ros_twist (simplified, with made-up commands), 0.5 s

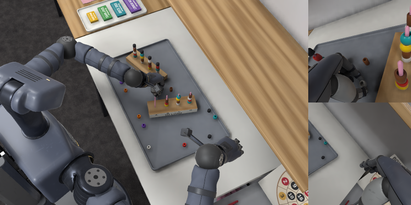R 440 -400 253, 0 0 -100, 100 0 0, 96, tips 15 -12 123, 21 106 124, 4 106 125, -13 107 122, -28 104 102. L 576 25 21, 4 -18 -98, -98 -18 0, 5, tips 15 -31 125, 16 -58 126, 6 -43 74, -10 -40 66, -21 -39 60. Camera -8 -575 1301, 35 38 -85, 73 -68 -1

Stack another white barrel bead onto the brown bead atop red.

right_twist: {linear: {x: 0.000, y: 0.000, z: 0.000}, angular: {x: 0.00, y: 0.00, z: 0.00}}
right_gripper: {position: 0.096}
right_thumb: {thumb_x: 0.000, thumb_y: 0.000, thumb_z: 0.000}
right_index: {index_x: 0.000, index_y: 0.000, index_z: 0.000}
right_middle: {middle_x: 0.000, middle_y: 0.000, middle_z: 0.000}
right_ring: {ring_x: 0.000, ring_y: 0.000, ring_z: 0.000}
right_little: {little_x: 0.000, little_y: 0.000, little_z: 0.000}
left_twist: {linear: {x: -0.007, y: -0.017, z: 0.077}, angular: {x: 0.00, y: -0.01, z: 0.00}}
left_gripper: {position: 0.000}
left_thumb: {thumb_x: 0.002, thumb_y: -0.006, thumb_z: -0.003}
left_index: {index_x: 0.001, index_y: 0.006, index_z: -0.004}
left_middle: {middle_x: -0.001, middle_y: 0.000, middle_z: -0.010}
left_ring: {ring_x: 0.000, ring_y: 0.000, ring_z: -0.010}
left_little: {little_x: 0.003, little_y: 0.000, little_z: -0.007}
